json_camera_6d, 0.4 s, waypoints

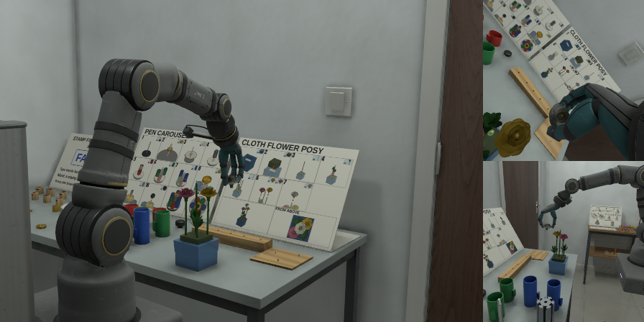R -27 46 1408, -1 99 17, 46 -15 88, 36, tips 13 13 104, 18 62 106, 3 61 105. Base. Camera 491, 2 -99 -16
{"arm": {"position": [-0.027, 0.046, 1.408], "rotation": [-0.889, -0.090, 0.449, 0.457, -0.146, 0.877], "gripper": 0.036, "thumb": [0.013, 0.013, 0.104], "index": [0.018, 0.062, 0.106], "middle": [0.003, 0.061, 0.105]}, "base": [0.000, 0.000, 0.000]}

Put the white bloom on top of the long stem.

{"arm": {"position": [-0.106, 0.005, 1.370], "rotation": [-0.889, -0.091, 0.448, 0.457, -0.138, 0.879], "gripper": 0.033, "thumb": [0.013, 0.015, 0.104], "index": [0.018, 0.060, 0.105], "middle": [0.003, 0.061, 0.105]}, "base": [0.000, 0.000, 0.000]}
